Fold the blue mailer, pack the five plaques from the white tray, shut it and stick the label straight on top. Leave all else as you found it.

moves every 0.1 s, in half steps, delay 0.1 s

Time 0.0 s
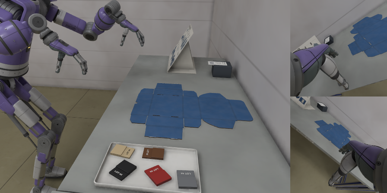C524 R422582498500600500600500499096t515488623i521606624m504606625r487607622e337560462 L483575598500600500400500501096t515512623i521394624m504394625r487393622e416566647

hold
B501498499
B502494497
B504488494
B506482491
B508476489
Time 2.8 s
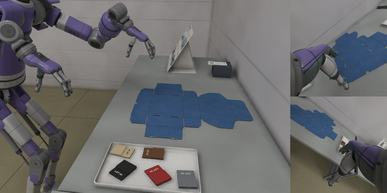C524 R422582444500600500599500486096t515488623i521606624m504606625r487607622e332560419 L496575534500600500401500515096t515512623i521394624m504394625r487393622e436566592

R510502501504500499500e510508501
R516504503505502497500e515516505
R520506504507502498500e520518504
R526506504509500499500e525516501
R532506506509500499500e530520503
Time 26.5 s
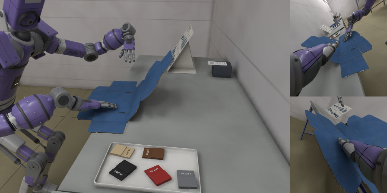C524 R446639492521596516575474561030t556604574i527644597m505654601r482644598e359614428 L477602593502598480491521597030t557397574i526357598m504347602r482355597e414596632

Ri501500501m498485514 Lt518557535i496526521m500528519r502512511
Lt489582546i496528520m500532517r504526519
Ri500498502 Lt443591535i497526516m500530512r504530518
Ri500498502 Lt447563517m500519506
Ri500499501 Lt462531502m500513502r501514506
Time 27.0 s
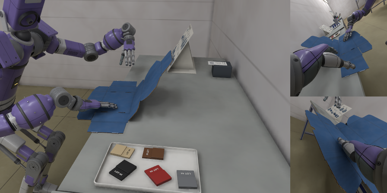C524 R446639492521596516575474561030t556604574i527643598m505654602r482644598e359614428 L477602593502598480491521597095t531499626i522391623m504387625r487387619e414596632

Rr500499501 Lt486513497i499503501m500507501
Lt492506498m500503500r500503501
Ri500500499
Ri500500499
Ri500500499 L506502494500494500500t499494501i500510501m500505500r500505500
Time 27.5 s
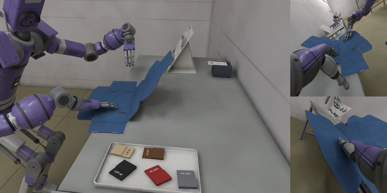C524 R446639492521596516575474561030t556604574i527643598m505654602r482644598e359614428 L477602593502598480491521597096t515512623i521395624m504394625r487393622e414596632

Ri500500499m497485514 L513502485499482502500t500488501i500515501m500511500r500510500
Ri500500498 L518502476501472502500t500489501i500515501m500512500r500512500
Ri500500497 L520504475502468501500t500488500i500512500m500512500r500512500
R497520495i500501496r500500501 L520504475502470501500t500489500i500506500m500512500r500512500
Ri501501496 L520504475502470501500t500495500i500504500m500505500r500505500
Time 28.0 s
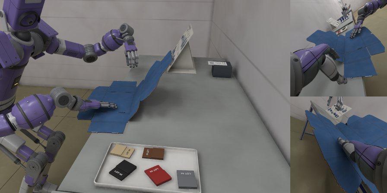C524 R446639492521596516575474561030t556604574i527643596m504654601r482645597e359614428 L481603588506598482467519593068t515495624i521415625m504410625r487410622e413598632

Ri500500498 L521502473502468501500t500495500m500505500r500505500
Ri500501501m498484515r500499501 L521502473502468501500t500495500i500504500m500501500
Ri500499503 L520504475502468501500t500499500i501500500r500501500
Ri500500502m498483515 L521504473502468501500t500499500i500499500m500501500r500501500
Ri500499502r500499501 L521504473500470500500t500501500
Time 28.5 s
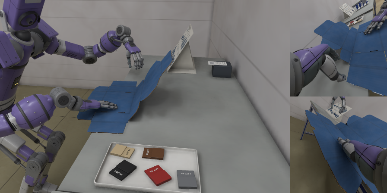C524 R446639492521596515575474561030t556604574i527644596m504654601r482645598e359614428 L487603581509599486441517579061t515491624i521416625m504414625r487414622e413600630

Ri500499501m498483515 L523504474502468501500
Rr500500499 L522504475501468502500
Rm498483515 L521502473502468501500
Rr500500498 L520504475502468501500
Ri500499501m498483516r500500498 L521506473502468501500
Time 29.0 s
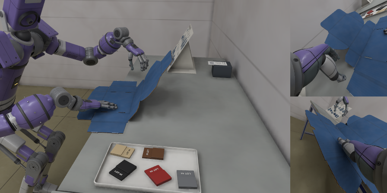C524 R446639492521596515575474561030t556604574i527644596m504653602r482644599e359614428 L493604574512599491418515555061t515491624i521415625m504415625r487415622e416602626

Rr500500498 L522512475502472501500
Ri500499502r499501497 L523524480502480501500
Rr499502495 L521538486500490500500
Ri500499501r499503494 L517550491500496500500
Rr500503494 L508556494
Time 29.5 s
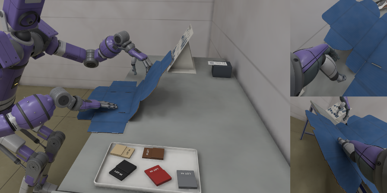C524 R446639492521596516575474561030t556604574i527644597m504654601r482646596e359614428 L498612570512599493411514544061t515491624i521415625m504415625r487415622e418605620

Rr500500501 L499550496503500503500
Rr501498504 L483532493507502512500
Ri499499502m498482516 L464506487513500525500
L451484481517498534500
L451474475517498539500
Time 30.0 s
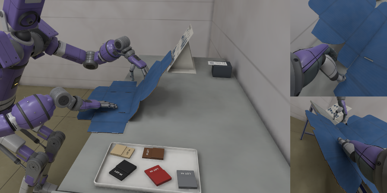C524 R446639492521596516575474561030t556604574i527644597m504654601r482645597e359614428 L489617567492600503410491543061t515491624i520415625m504415625r487415622e420604618

Ri500499501 L457474470516496536500
L459474462514492529500i501501500e533458468
L464478455509488519500e526456483
L466484448503488509500i501502500e519464491
Rm499482516 L473492444501490502500e516472490
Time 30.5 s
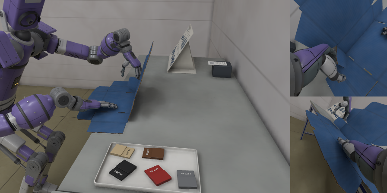C524 R446639492521596516575473560030t556604574i526644597m504654601r482645597e359615428 L478611557473596510411471534061t515491624i520416625m504415625r487415622e428594611

L485500439500492500500e515478478
L499508435500492500500e516478469
L512518439500492500500e516484463
L520524448500492500500i501499500e512494460
Rm499481517 L524526461498492499500
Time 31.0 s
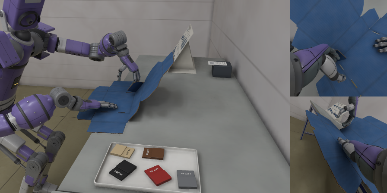C524 R446639492521596516575474560030t556604574i527644597m504654601r483645597e359614428 L478614541472596508408470527060t515491624i521417625m504415625r487415622e432589602

L520520475498494499500
L510512488i500499500
L498498506
L487484529500502500500
L479474542500504500500i499500500
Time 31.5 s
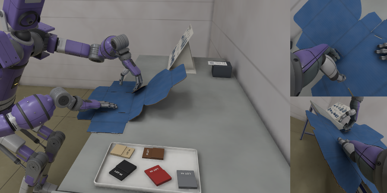C524 R446639492521596516575474560030t556604574i527644597m504654602r483645597e359614428 L479614542472596507408471525060t515491624i522416625m504415625r487415622e432589602

Ri500498501m499481517 L477466541501504498500
L477458533499502496500i499499500e495480538
L483448522497500495500e499460537
Ri500498503 L485444516498498493500e500446534
Ri500498502 L486446510498496493500i501500500e498456527
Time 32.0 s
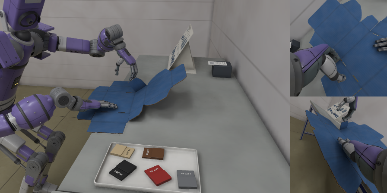C524 R446639492521596516575474560030t556604574i527643597m504654602r483645597e359614428 L474602549477597506406476526061t515491624i520415625m504415625r487415622e431582612

Ri500498503 L489456507497496495500e499468516
L494476505499498498500e499480510
Ri500499502 L499492502e501484504
hold
Rm499480517
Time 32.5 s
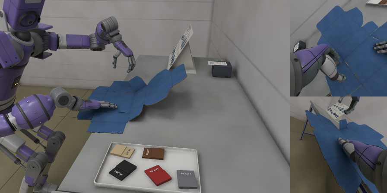C524 R446639492521596516575473560030t556604574i527643597m504654602r483645597e359615428 L472596550480598505405479524061t515491624i521415625m504415625r487415622e430576615

L502500499
hold
Ri501499501 L500502492499512498500t500505500i500495500m500495500r500495500
L500508479495540496500t500511500i500490500m500489500r500489500
L499512470494560494500t500513500i500487500m500487500r500487500
L500512466492566493500
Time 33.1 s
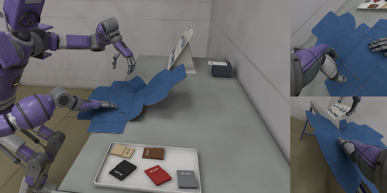C524 R446639492521596516575473560029t556604574i527643597m504653602r483645597e359615428 L472597546484598507414483549080t515500625i521406625m504406626r487405622e430578616

L499512464490568493500
L499512464490572493500
Ri500500501m499481517 L499516464490576493500
L500522465490576493500
Ri500499500 L500528466490568493500
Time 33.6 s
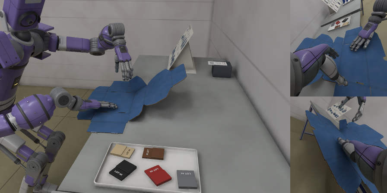C524 R446639492521596516575474560030t556604574i527644597m504654602r483645597e359615428 L472601536495600504465494594088t515505624i521402625m504402625r487401622e431584612

Ri499498502 L500532473492556493500
Ri499499501 L500538479495544494500
Ri499500500 L500544485497530497500
L500556492498516499500e492524498
L501578496498506499500e488532507
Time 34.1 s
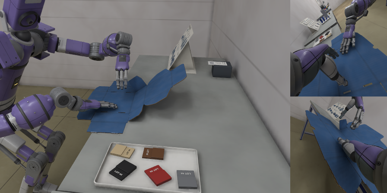C524 R446639492521596516575474560030t556604574i527644596m504654602r483645597e359615428 L471612531500600500501500600088t515505624i521402625m504402625r487401622e431590607

R497510497i500499501 L502582499
R497490497 L502566501
R495472494 L502542501
R492458491m500483514 L500532500
R474460482496492507500i500501500m500490507 L498530501
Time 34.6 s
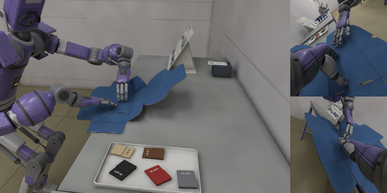C524 R445633491518597514576477561022t556604574i526643597m504638616r483645597e361612427 L472626530501600498501502600089t515505624i521402625m504403625r487401622e428597608

R443476461496476505500m501503498 L499530502
R419490450499464504500m501514488
R412492446501460502500i500500499m500515487 Lm499497501
R420494453502462501500i500499500m500512488 Lm499497502
R433500465502468501500i500500499 Lt500497501m499496502
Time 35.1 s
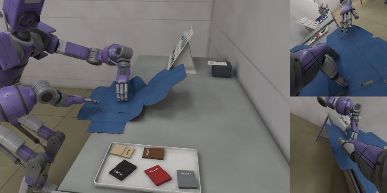C524 R425629479513598517555479581028t556604574i526643597m504650605r483645597e344590414 L472626530501600499501501600089t515507624i521402625m504403624r487401622e428597608

R443506474502474501500e467378477
R446512479504476501500e495340488 Lm499495502
R437528481504476499500e505364497 Lt501497501e496508501
R434546482507478498500i500500501e493436504 Lt501496500
R457564497509486497500 Lm499494501
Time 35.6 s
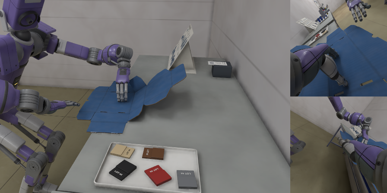C524 R407635474509597524535475590030t556604574i527644596m504653602r483645597e340559412 L472626530502600498501502600089t515506625i521402625m504403625r487401622e428597608

R487574515509494499500
R511566531506502500500
R525550541504508499500 Lt501496501m499494501
R539526550505512497500
R548502556505514497500 Lm499493501
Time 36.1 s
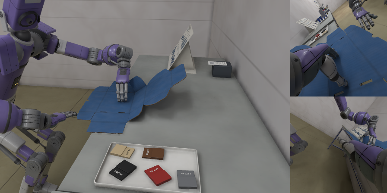C524 R410649483512595530536468587029t556604574i526644597m504653602r483645597e340584413 L472626530502600498502502600089t515506624i521402625m504403625r487401622e428597608

R541480550502514499500
R527464535502510499500
R517446520502506499500 Lt501496501m498493501
R515434507502502499500r499501499
R525434499 Lm498492501
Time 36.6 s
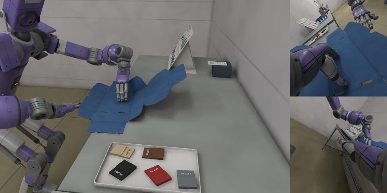C524 R417638492515594531543466584029t556604574i526644597m504653602r483643599e343587413 L472626530502600498502502600089t515505624i521402625m504402625r487401622e428597608

R541438496r499502497
R557450492500500500500r498502497 Lt501496501
R567464491495500503500
R576480490490500505500r496506493 Lm500492501
R577494488485502508500r494507493
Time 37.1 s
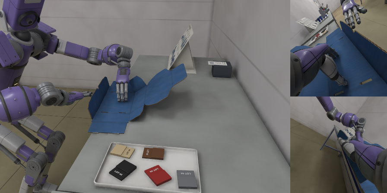C524 R431627490513595527542470586029t556604574i526644597m504653602r487641601e355595417 L472626530502600498501502600088t515504624i521402625m503402625r487401622e428597608

R566508489485502508500r494507492 Lt501497501
R551516491490502505500r493504495
R531514495494502505500r493500499
Rr493498501 L498530501503502503500m501492501
Rr492501497
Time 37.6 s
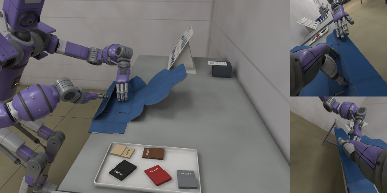C524 R441628488510598519543479588029t556604574i526644597m504653602r484645597e366600421 L472626531502600498502502600087t515504625i521402625m503401626r487401622e428597608

R499506498500504500500r493498501 Lm501492500
R470500501507504498500r492502496 Lt500499500
R440492505514502494500r494498500
R424504508516500495500r496503494
R427512507514500496500i500500499r498503494 Lt500499500
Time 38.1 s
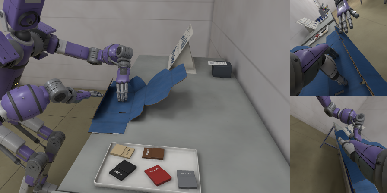C524 R429627490515595528542468585029t556604574i526643597m504653602r478644599e354595416 L472626531502600498501502600088t515504625i521402625m503401626r487401622e428597608

R445486483499500502500r498504493 Lm502492500
R465452456482502511500r502502496 Lt500499500
R480432448474504517500r501501497
R493428456473510519500r504501498 Lt500499500
R516426482474526523500r504501499 L498530501m501494500
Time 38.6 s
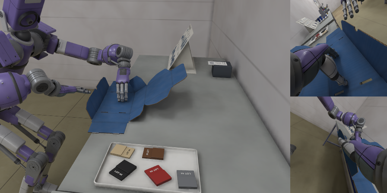C524 R421612479505599510551488585029t556604574i526643596m504653602r480644599e347580412 L472626531502600498501502600089t515504624i521402625m504400625r487401622e428597608

R539426508474542523500r503500500
R552426520475550521500 Lt500500501
R552432522475550520500e640486541
R536454517483534514500i500500501r500503496e595470531
R519478508492516506500 Lt499500500m501494501
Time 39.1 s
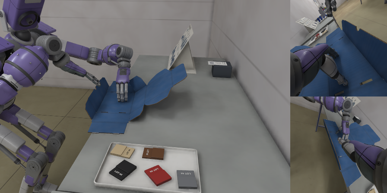C524 R431596483490599493578513561030t556604574i526644596m504653602r482642602e378583420 L472626530502600499501501600088t516504625i521402625m504401625r487401622e428596608

R506496502 Lt499499500i499502501m500500501
Lt500495501i499505501m500503501
Lt500489501i500507501m500504500
Lt500488502i500506501m500504501
Ri500500499 Lt500488502
Lt500490502i500504501
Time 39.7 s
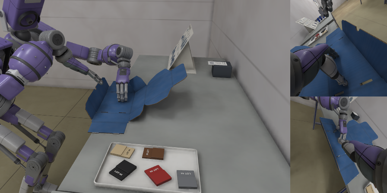C524 R431595483489599492579514560029t556604574i526643597m504653602r483642601e380582421 L472626530502600499502501600087t515505625i521404626m503401625r487401622e428596608

R504502499 Lt500491501m501503501
R506502500
Lt500490502m501504501
Ri500500501
Lt500492502m501503501
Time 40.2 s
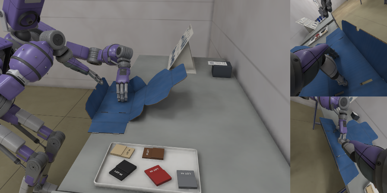C524 R431596483489599492579514560030t556604574i526644596m504653602r483642601e380583421 L472626530501600499502501600087t515505625i521404626m503402625r487401622e428596608

Lt500491501
Rt504498501i500499501r500502497 Lt500489502i500505501m501504501
Rt524479509i498496503m500497502
Rt529446525i497492506m500490505r501499499
Rt509414538i496491507m500485506r503491504 Lt500489501
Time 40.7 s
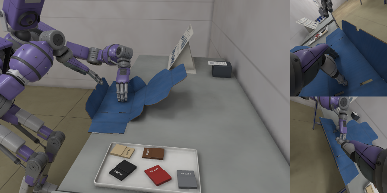C524 R431596483489599492579514560055t581572591i524637602m504646606r483640604e380583421 L472626530501600498502502600087t515504625i521404626m503401625r487401622e428597608

Rt466398532i496491506m500486503r504492502
Rt435410510m500488501
Rt443444495r502501496
Rt468472489r501499499
Rt489490493
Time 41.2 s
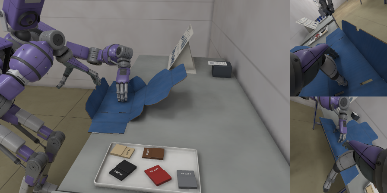C524 R431596483489599492579514560096t519468611i521630607m504631609r487633604e380583421 L472626530501600499502501600087t515505625i521404626m503401625r487401622e428596608

Rt498496495
R509504499t498502499i500497502m500497502r500496503 Lt500491502i500503500m501503501
R545510484499508502500t499508506i500492507m500494505r500493505 Lt500493502
R587518470499516502500t499510509i500489509r500494505 Lt500494501i500502500
R607522464498518501500i500495504m500495504r500494504
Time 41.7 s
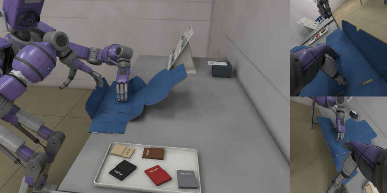C524 R440597480488599493582515555096t515470612i521624613m504626613r488626609e383584423 L472626530502600498502502600087t515505625i521404626m503402625r487401622e428597608

R612522463498520501500t500500501i500495503m500494504r500495504 Lt500491502i500503501
R610524463498520501500t500499499r500495504 Lt500491502
R610524463498520501500t500499499i500498502 Lt500493501i500502500
R612522461498520499500t500502501r500499501 Lt500491501i500504500
R610524463498520499500t500501500 Lt500485502i500507501m501505501
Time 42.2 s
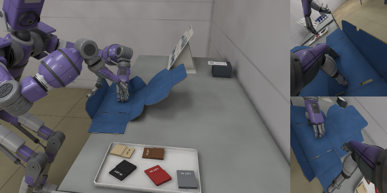C524 R469603470484598494590517539096t515473614i521619616m504620617r488620614e397584433 L472626530502600499502501600087t515505625i521404626m503402625r487401622e428597608

R592534472498516499500t500506503i500495502m500497501 Lt500486502i500506501
R570544482498510499500t500501501i501500500m500500501 Lt500489502i500504501m501504501
R549552492i500501499 Lt500491501i500503500
R527558500499502498500t500498499e503516509 Lm501503500
R508556502 Lt500492501
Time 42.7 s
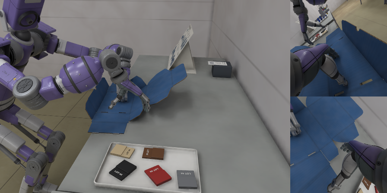C524 R486615466482598495593518531096t515475616i521619616m504620618r488620613e404585442 L472626530502600499502501600087t515505625i521405626m503401625r487401622e428596608

R491546501498500501500 Lt500493502i500502501m501502501
R469522505496500505500 Lt500495501i500501500
R449498509497500510500 Lt500496500i501500500
R449480518496502511500i502498502 Lt500494501i500501500
R456474528496504513500i503495504 Lt500492501i500502501m500502501
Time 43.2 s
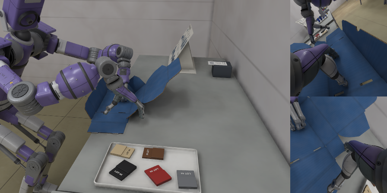C524 R476618468478597493593523529096t515474615i519621614m504620618r488620613e400588437 L472626530501600498502502600088t515506624i521405626m504402625r487401622e428596608

R464468537498506512500i503496503 Lt500494501i500501500
R470466543500508508500 Lt500496501i500499500m500501501
R476472551498510506500i502498501
R481482561499512502500m500500499 Lt500497501
R490488572500508500500i502499500e519496520 Li501498500
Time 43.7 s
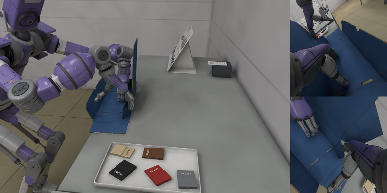C524 R467610480471595494594530518096t515474615i520618617m503618618r488620613e402586439 L472626530501600498501502600087t516506625i520405626m503403625r487401622e428597608

R501500571500504500500m502502498 Lt499497500
R513514567500504500500i503501500 Lt500495501i501499500
R521526561500506500500i502502499m500501500 Lt500494501i500501500m501501501
R523532547500508500500i502502499
R522532532500508500500i501502499m499500501 Lt500495501
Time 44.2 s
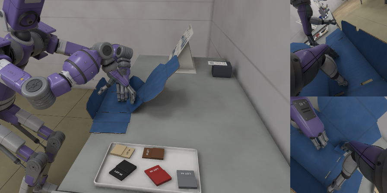C524 R471615497470595496595530511096t515475615i523618617m504620617r488620613e409587449 L472626530502600498501502600088t515506625i521404626m503402625r487401622e428597608

R514520515 Lt500496501i501500500m501500501
R506506502i500502499
R495490482501498498500 Lt500497501i500499500
R483474466500496500500i499502499
R479464460500496500500 Lt500496501i500501500
